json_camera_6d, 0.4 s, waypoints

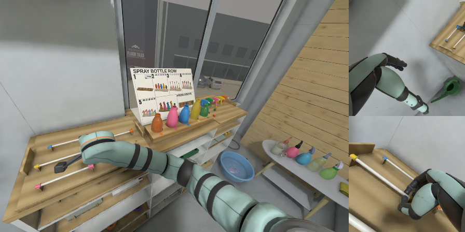R -336 137 435, -47 70 54, -53 -71 47, 0, tips 15 31 91, 16 47 92, 5 37 61. L -463 39 -37, -15 82 54, 50 54 -68, 81, tips 13 10 103, 18 -89 104, 3 -90 105. Base. Head -31 19. Camera 416, 15 -83 -54
{"right": {"position": [-0.336, 0.137, 0.435], "rotation": [-0.711, 0.069, -0.700, -0.527, -0.711, 0.466], "gripper": 0.000, "thumb": [0.015, 0.031, 0.091], "index": [0.016, 0.047, 0.092], "middle": [0.005, 0.037, 0.061]}, "left": {"position": [-0.463, 0.039, -0.037], "rotation": [0.854, -0.169, 0.492, 0.498, 0.539, -0.679], "gripper": 0.081, "thumb": [0.013, 0.010, 0.103], "index": [0.018, -0.089, 0.104], "middle": [0.003, -0.090, 0.105]}, "base": [0.000, 0.000, 0.000], "head": [-0.548, 0.337]}

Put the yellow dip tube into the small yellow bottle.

{"right": {"position": [-0.335, 0.130, 0.430], "rotation": [-0.711, 0.067, -0.700, -0.527, -0.710, 0.467], "gripper": 0.000, "thumb": [0.015, 0.033, 0.089], "index": [0.016, 0.041, 0.090], "middle": [0.005, 0.037, 0.056]}, "left": {"position": [-0.464, 0.038, -0.036], "rotation": [0.854, -0.168, 0.493, 0.498, 0.539, -0.679], "gripper": 0.081, "thumb": [0.013, 0.010, 0.103], "index": [0.018, -0.089, 0.104], "middle": [0.003, -0.090, 0.105]}, "base": [0.000, 0.000, 0.000], "head": [-0.548, 0.337]}
